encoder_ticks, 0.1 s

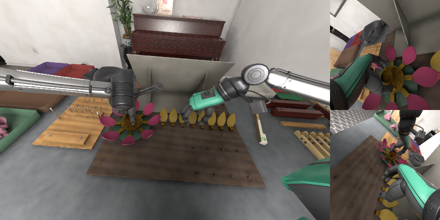R joints 71 93 -57 132 111 -58 -31, 384 -225 117, 0 0 -100, 40 91 0, 33, tips 15 23 125, 24 71 126, 6 71 125, -10 40 66, -21 40 59. L joints 122 21 -113 111 65 -77 108, 504 1 81, 1 -1 -100, -98 -22 -1, 56, tips 15 -11 124, 23 -82 125, 6 -82 125, -10 -40 66, -21 -39 59. Torso joints 183. Base. Camera 172 -27 430, 67 -25 -70, -29 -95 6
2859,3105,1401,3553,3312,1383,1691,33,15,23,125,24,71,126,6,71,125,-10,40,66,-21,40,59,3441,2288,761,3316,2789,1174,3279,56,15,-11,124,23,-82,125,6,-82,125,-10,-40,66,-21,-39,59,183,0,0,2048

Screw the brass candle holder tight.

2862,3106,1405,3554,3315,1381,1692,33,15,22,125,24,71,126,6,71,125,-10,40,65,-21,40,59,3432,2215,777,3246,2862,1056,3420,56,14,-11,124,23,-82,125,6,-81,125,-10,-40,66,-21,-39,59,181,0,0,2048
